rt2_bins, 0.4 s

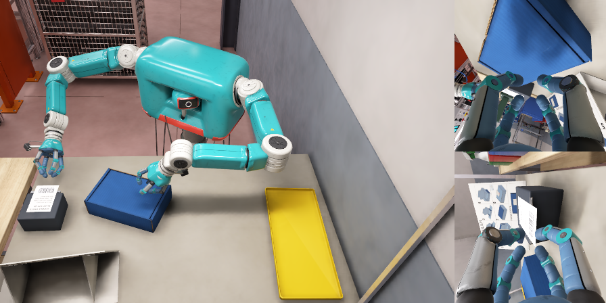R 576 -277 100, 80 48 -36, -58 48 -66, 24, tips 0 -19 122, 18 0 122, 0 18 122, -19 0 122. L 501 100 163, 18 -55 -81, -4 82 -57, 30, tips 0 22 123, 22 0 123, 0 -22 123, -21 0 123. Base. Camera 1076 605 1061, -67 -26 -70, -43 90 7

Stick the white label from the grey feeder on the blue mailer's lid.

0 134 133 114 137 114 128 207 128 124 130 136 128 132 128 135 131 122 128 131 128 128 128 128 128 128 194 128 128 128 128 128 128 128 128 128 128 128 128 128 128 128
